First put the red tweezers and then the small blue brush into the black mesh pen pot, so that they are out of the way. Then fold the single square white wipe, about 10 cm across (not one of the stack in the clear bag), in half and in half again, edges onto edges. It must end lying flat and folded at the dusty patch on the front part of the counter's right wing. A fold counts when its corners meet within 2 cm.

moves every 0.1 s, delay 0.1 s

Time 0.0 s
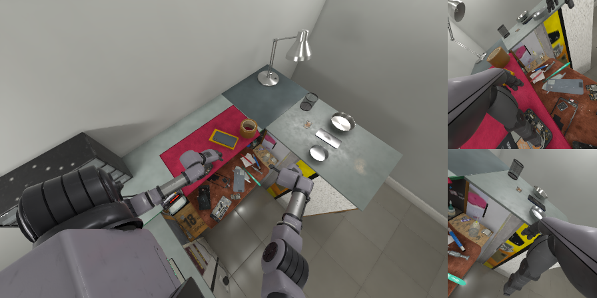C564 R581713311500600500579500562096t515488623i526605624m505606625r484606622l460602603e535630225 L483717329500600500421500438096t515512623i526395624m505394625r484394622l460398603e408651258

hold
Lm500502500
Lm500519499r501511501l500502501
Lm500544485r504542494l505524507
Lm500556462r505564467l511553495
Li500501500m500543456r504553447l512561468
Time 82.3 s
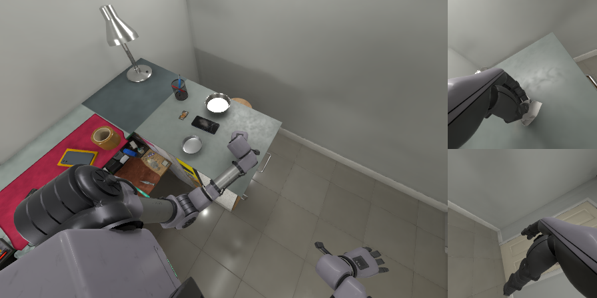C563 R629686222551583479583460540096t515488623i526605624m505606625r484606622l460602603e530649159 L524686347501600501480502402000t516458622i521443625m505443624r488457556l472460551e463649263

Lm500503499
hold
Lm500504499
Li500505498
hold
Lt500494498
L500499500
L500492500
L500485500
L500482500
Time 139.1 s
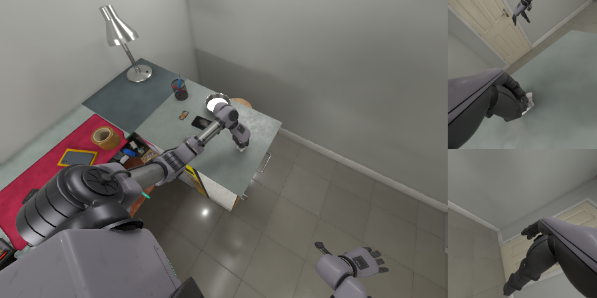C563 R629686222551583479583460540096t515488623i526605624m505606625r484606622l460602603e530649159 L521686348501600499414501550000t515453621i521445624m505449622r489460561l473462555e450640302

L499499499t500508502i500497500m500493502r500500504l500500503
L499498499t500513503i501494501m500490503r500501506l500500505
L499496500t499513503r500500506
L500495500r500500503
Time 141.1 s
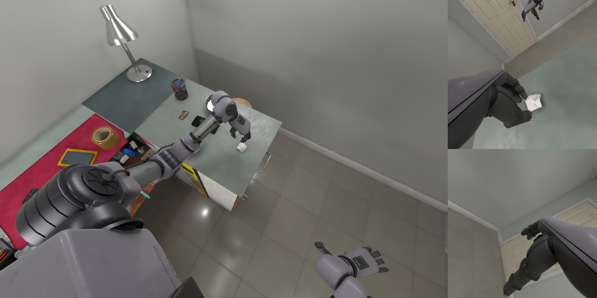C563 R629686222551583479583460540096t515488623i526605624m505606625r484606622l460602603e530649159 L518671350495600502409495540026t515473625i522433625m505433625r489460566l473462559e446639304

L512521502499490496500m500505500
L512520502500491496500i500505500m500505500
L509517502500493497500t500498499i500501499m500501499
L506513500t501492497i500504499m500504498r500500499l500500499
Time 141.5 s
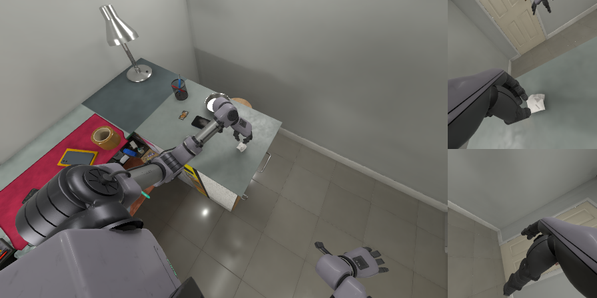C563 R629686222551583478583460540096t515488623i526605624m505606625r484606622l460602603e530649159 L523679351500600501404500529014t515467625i522438625m505438625r489460566l473462559e448641301

L503511499501499499500t500500499i500499500m500501500r500500501l500501500
L502511499t500494499i500503500m500503500r500500499l500500499
L501511499t501490497i500505498m500505498r500500497l500500498
L501510499t502484494i499509497m500508496r500500497
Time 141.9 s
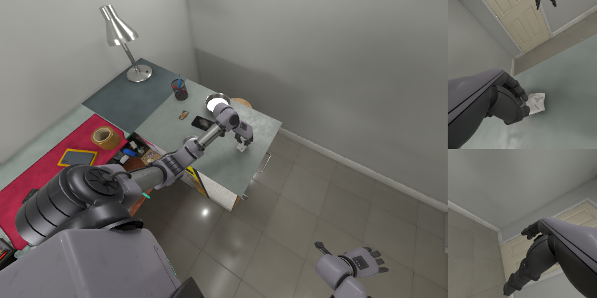C563 R629686222551583479583460540096t515488623i526605624m505606625r484606622l460602603e530649159 L525684351502600501403502526009t515463623i522439625m505440625r489460566l473463559e449642299

L501506500t500506502i500499501m500498501r500500501l500500501
hold
Lt499514504i500496502
Lt499511503i500496502
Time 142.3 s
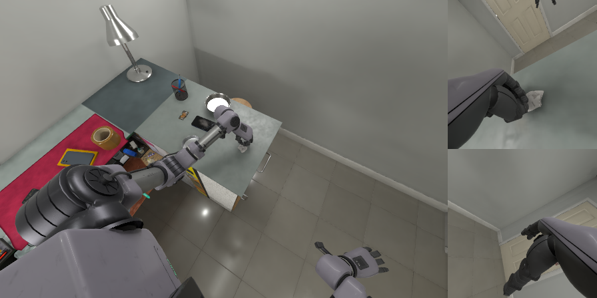C563 R629686222551583479583460540096t515488623i526605624m505606625r484606622l460602603e530649159 L526686351502600501403502526002t516459622i521443624m505442624r489460565l473463559e450642298

Lt499508501i500496501
Lt499505501i500496501
Li500496501
hold
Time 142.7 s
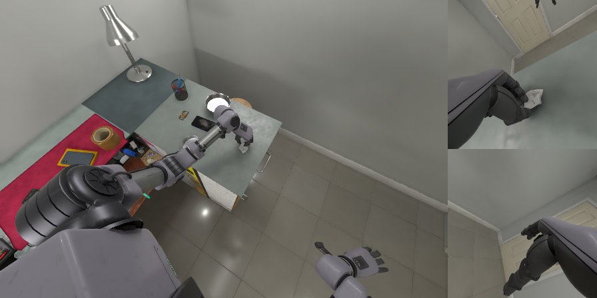C563 R629686222551583479583460540096t515488623i526605624m505606625r484606622l460602603e530649159 L526686351502600501403502526014t515469625i522440625m505440625r489460566l473462559e450642298

L499500499t500501501
L499495499
L499491500t500498500
L500488500t500496499i500501500
L501487500500501500500i500502499
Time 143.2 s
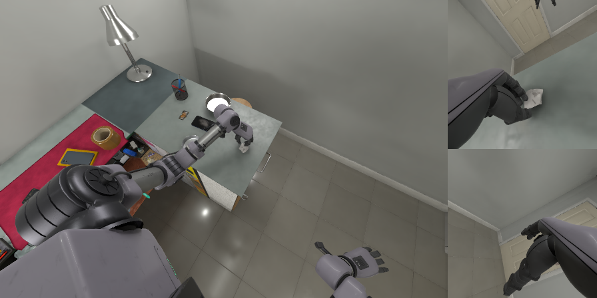C563 R629686222551584479583460540096t515488623i526605624m505606625r484606622l460602603e530649159 L525684350502600501403502526016t515470626i522438626m505440625r489460566l473462559e449642298

L502487498499504500500
L502490498499505500500
L501494499
hold
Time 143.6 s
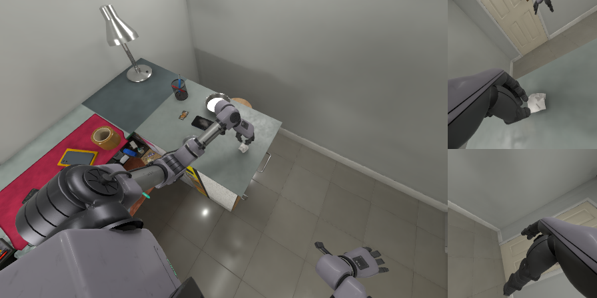C563 R629686222551583479583460540096t515488623i526605624m505606625r484606622l460602603e530649159 L526679350502600501405502530012t515467625i522440625m505440625r489460566l473462559e450641300

L500500500500500500500
hold
L502503499
L504508497500500499500
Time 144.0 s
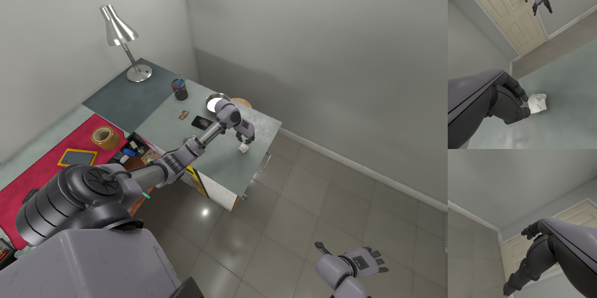C563 R629686222551583479583460540096t515488623i526605624m505606625r484606622l460602603e530649159 L526679350502600501405502530012t515467625i522440625m505440625r489460566l473462559e450641300

L505512497500500498500
L504513498
L503513498
L503512498
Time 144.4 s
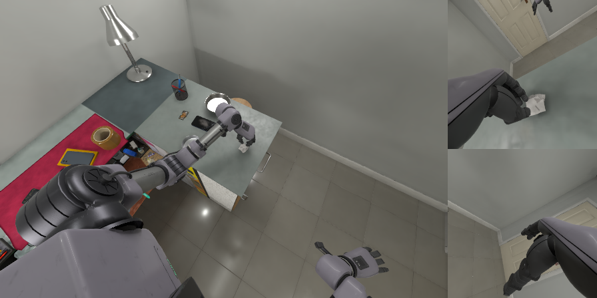C563 R629686222551583478583460540096t515488623i526605624m505606625r484606622l460602603e530649159 L528683349504600501405503531012t515467625i522440625m505440625r489460566l473462559e451642298

L501509499
hold
hold
hold
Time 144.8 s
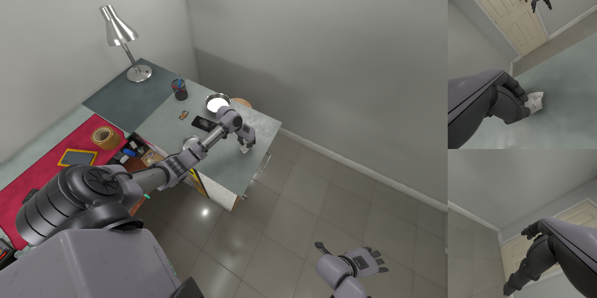C563 R629686222551583479583460540096t515488623i526605624m505606625r484606622l460602603e530649159 L529686349504600501405503531011t515465624i522440625m505440625r489460566l473462559e452642297

L497503501500500501500t500499500i500501500m500501500
L495503503500500502500i500499500
L492503504t501493498i500503499m500504499r500500499l500500499
L490502505t501487495i499507498m500507497r500500497l500500497
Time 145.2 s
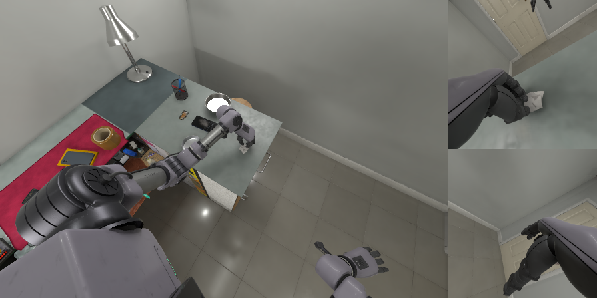C563 R629686222551583479583460540096t515488623i526605624m505606625r484606622l460602603e530649159 L528686349502600501405502531008t515463624i522440625m505441625r489460566l473462559e452642298

L488502506t502483493i499510497m500508496
L489502506m500506497r500500497
L491502506t501492497r500500497l500500498
L493501504l500500498
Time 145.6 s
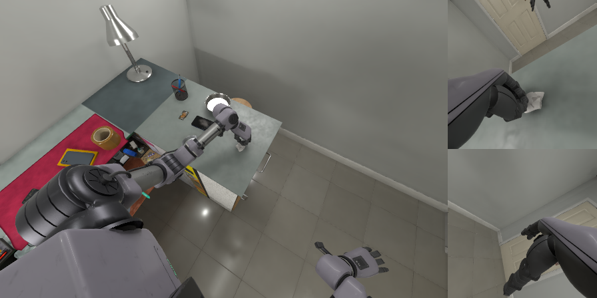C563 R629686222551584479583460540096t515488623i526605624m505606625r484606622l460602603e530649159 L523686352502600501405502531000t516453620i521445624m505447622r489460562l473462556e449641300

Li500506498m500504499r500500497l500500498
Lr500499497l500499498
L499502500t501494498i500505498m500503499l500499498
Lt501496499i500504499m500502499r500499498l500499498
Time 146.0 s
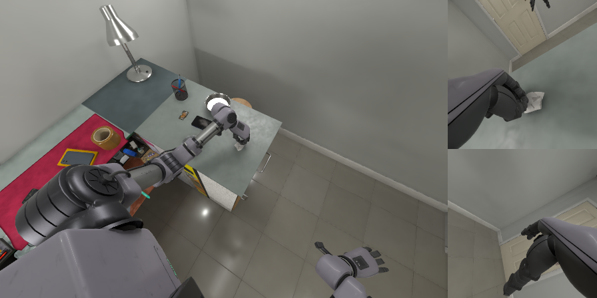C563 R629686222551583479583460540096t515488623i526605624m505606625r484606622l460602603e530649159 L522686353502600501405502530000t515453620i521445624m505448623r488459559l473462554e447641301

L499501500t501499500i500503500m500501500r500499498l500499498
L499500500t501500500i500502500m500500501
L499499500t501501501r500499499l500499499
L499497500t500502501i500501499m500499500
L500495499t500503502i500501500m500499500r500500501l500500501
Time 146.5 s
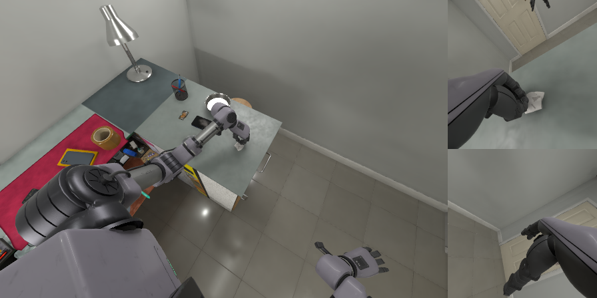C563 R629686222551583479583460540096t515488623i526605624m505606625r484606622l460602603e530649159 L522686353502600501405502530000t516455621i521445625m505447624r488458556l472461552e447641301

L500492500t500503501i500500501r500500502l500500502
L500492500t500504501m500499501r500501504l500501503
L500494500t500506501i500498500m500497501r500502509l501502507
Lm500497501r500502507
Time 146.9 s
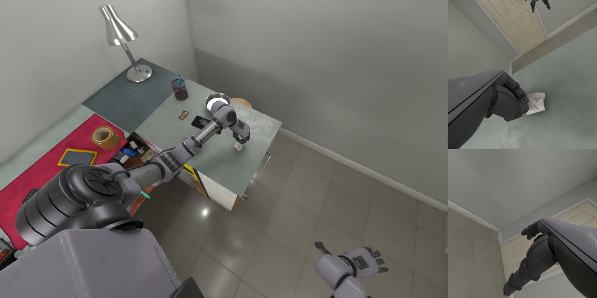C563 R629686222551584479583460540096t515488623i526605624m505606625r484606622l460602603e530649159 L522683353502600501405502530000t515458623i521444625m505446624r488458558l472461553e447641302

L500501500r500501505
Lt500502501
Lr500500501
hold
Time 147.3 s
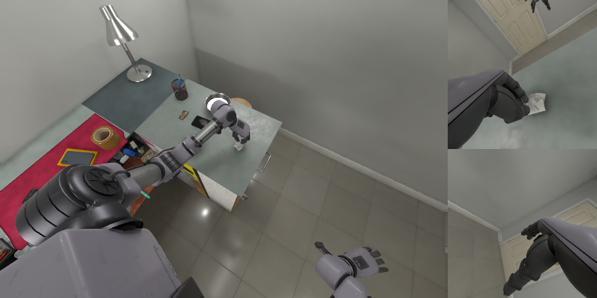C563 R629686222551583479583460540096t515488623i526605624m505606625r484606622l460602603e530649159 L522683353502600501405502531006t515464624i521443625m505443625r489460566l473463559e447641302

hold
L500493500t500502500i500497500m500497500
L499484500500501501500t500506500i501494500m500493500
L495477501500502503500t500509499i501491500m500490500
L493475501501504504500t500511500i501489501m500489501
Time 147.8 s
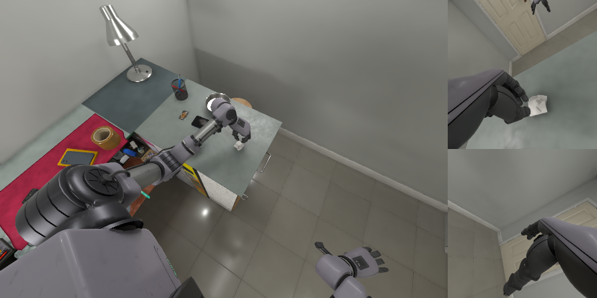C563 R629686222551584479583460540096t515488623i526605624m505606625r484606622l460602603e530649159 L521679353501600501405501531013t515467625i522439625m505439625r489460566l473463559e446640302

L493476501501505504500t500510500i501490500m500491500
L494481500500504504500m500494500
L496490500i500497500
hold
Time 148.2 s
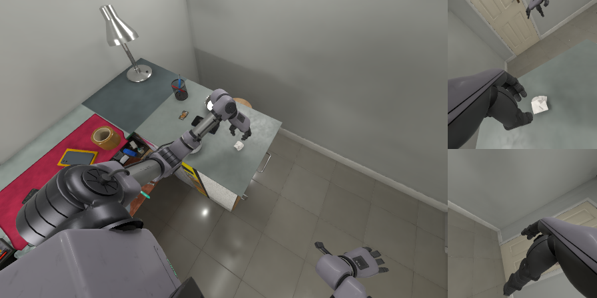C563 R629686222551583479583460540096t515488623i526605624m505606625r484606622l460602603e530649159 L518670353496600502407495537035t515478624i523428625m505428625r489460566l473463559e446638306

L500500500
hold
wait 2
L496498492500492498500t500503500i500497500m500497500
L492495482500483496500t500507500i501494500m500494500
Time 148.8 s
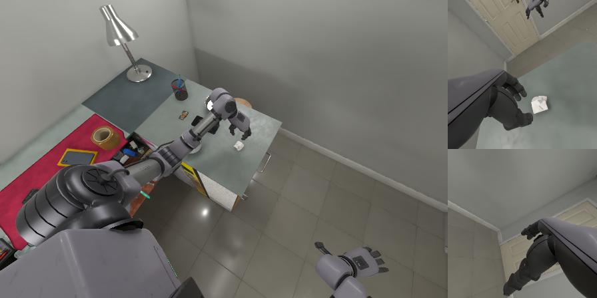C563 R629686222551583479583460540096t515488623i526605624m505606625r484606622l460602603e530649159 L518670353495600502407495537036t515478624i523427625m505428625r489460566l473463559e446638306

L487495473500477494500t500510500i501491500m500491500
L486493468501472493500t500511500i501490500m500489500
L485492466501469492500t500512500i501489500m500489500
L486492465500469492500t500512500i501489500m500488500
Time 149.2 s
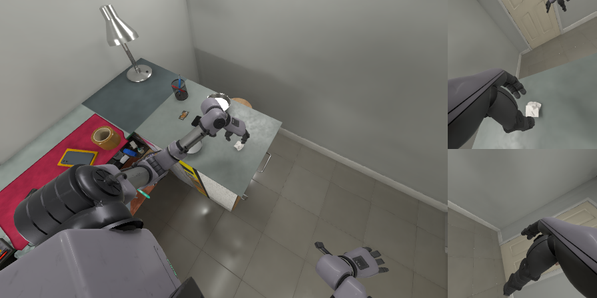C563 R629686222551584479583460540096t515488623i526605624m505606625r484606622l460602603e531649159 L514667343502600503400502506054t515487624i524419626m505419625r489460566l473463559e430643296

L486492466500470492500t500512500i501489500m500489500
L488492469501472492500t500511500i501489500m500489500
L489494475501477494500t500511499i501490500m500489500
L492496482500483496500t500510499i501490499m500489500
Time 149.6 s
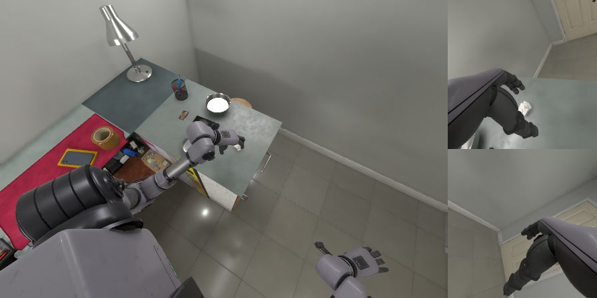C563 R629686222551584479583460540096t515488623i526605624m505606625r484606622l460602603e531649159 L509663330513599506408514463083t515502625i525405626m505405625r489460566l473463559e422649271

L496498491500491499500
Lt500504499
hold
hold
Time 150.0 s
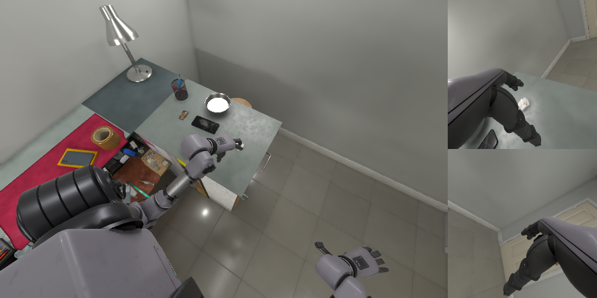C563 R629686222551583478583460540096t515488623i526605624m505606625r484606622l460602603e530649159 L506662325515598509416517449096t515512623i526395625m505394625r489460566l473463559e426651257

hold
hold
hold
hold
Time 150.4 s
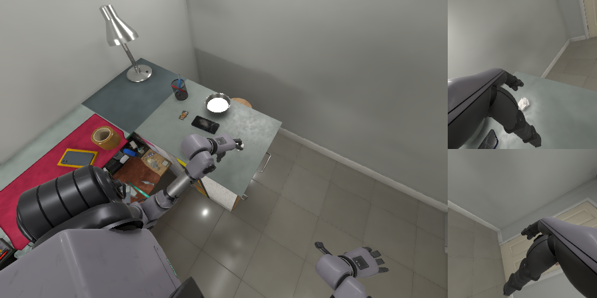C563 R629686222551583479583460540096t515488623i526605624m505606625r484606622l460602603e530649159 L506662325515599509416517449096t515512623i526395625m505394625r489460566l473463559e426651257

hold
hold
hold
hold
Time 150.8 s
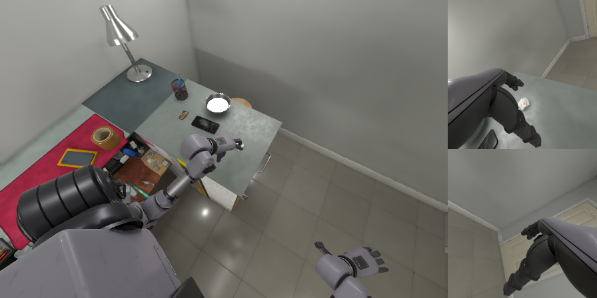C563 R629686222551583479583460540096t515488623i526605624m505606625r484606622l460602603e530649159 L506662325515599509416517449096t515512623i526395625m505394625r489460566l473463559e426651257

done
